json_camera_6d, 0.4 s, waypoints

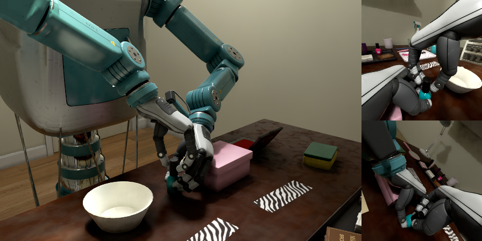R -14 85 702, -1 95 31, 92 13 -36, 21, tips 15 29 124, 21 65 125, 4 65 125. L -12 125 716, -60 79 -16, -55 -26 80, 22, tips 15 -28 124, 21 -65 126, 4 -66 125. Camera 367, 1 -95 -31
{"right": {"position": [-0.014, 0.085, 0.702], "rotation": [0.385, -0.279, 0.880, 0.923, 0.125, -0.364], "gripper": 0.021, "thumb": [0.015, 0.029, 0.124], "index": [0.021, 0.065, 0.125], "middle": [0.004, 0.065, 0.125]}, "left": {"position": [-0.012, 0.125, 0.716], "rotation": [-0.587, -0.561, -0.584, -0.547, -0.257, 0.797], "gripper": 0.022, "thumb": [0.015, -0.028, 0.124], "index": [0.021, -0.065, 0.126], "middle": [0.004, -0.066, 0.125]}}

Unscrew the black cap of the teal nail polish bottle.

{"right": {"position": [-0.013, 0.085, 0.702], "rotation": [0.471, -0.266, 0.841, 0.882, 0.152, -0.446], "gripper": 0.031, "thumb": [0.015, 0.023, 0.124], "index": [0.021, 0.070, 0.126], "middle": [0.004, 0.069, 0.125]}, "left": {"position": [-0.012, 0.128, 0.718], "rotation": [-0.586, -0.558, -0.587, -0.548, -0.260, 0.795], "gripper": 0.007, "thumb": [0.015, -0.048, 0.118], "index": [0.021, -0.049, 0.120], "middle": [0.004, -0.061, 0.123]}}
